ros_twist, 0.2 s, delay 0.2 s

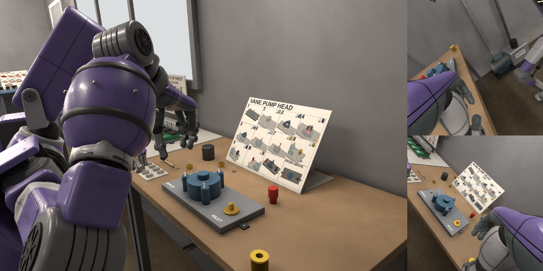R 331 -300 321, 1 0 -100, 91 42 1, 52, tips 15 13 124, 23 80 125, 6 81 125, -10 40 66. L 378 237 60, 0 -2 -100, -9 100 -2, 12, tips 18 -27 106, 17 -66 108, 7 -43 74, -10 -40 66. Base. Camera 120 -829 517, 44 85 -30, 87 -48 -7

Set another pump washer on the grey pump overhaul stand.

right_twist: {linear: {x: 0.000, y: 0.000, z: 0.000}, angular: {x: 0.00, y: 0.00, z: 0.00}}
right_gripper: {position: 0.053}
right_thumb: {thumb_x: 0.000, thumb_y: 0.000, thumb_z: 0.000}
right_index: {index_x: 0.000, index_y: 0.000, index_z: 0.000}
right_middle: {middle_x: 0.000, middle_y: 0.000, middle_z: 0.000}
right_ring: {ring_x: 0.000, ring_y: 0.000, ring_z: 0.000}
left_twist: {linear: {x: 0.000, y: 0.000, z: 0.000}, angular: {x: 0.00, y: 0.00, z: 0.00}}
left_gripper: {position: 0.013}
left_thumb: {thumb_x: 0.000, thumb_y: 0.000, thumb_z: 0.000}
left_index: {index_x: 0.000, index_y: 0.000, index_z: 0.000}
left_middle: {middle_x: 0.000, middle_y: 0.000, middle_z: 0.000}
left_ring: {ring_x: 0.000, ring_y: 0.000, ring_z: 0.000}
cmd_vel: {linear: {x: 0.195, y: 0.085}, angular: {z: 0.00}}
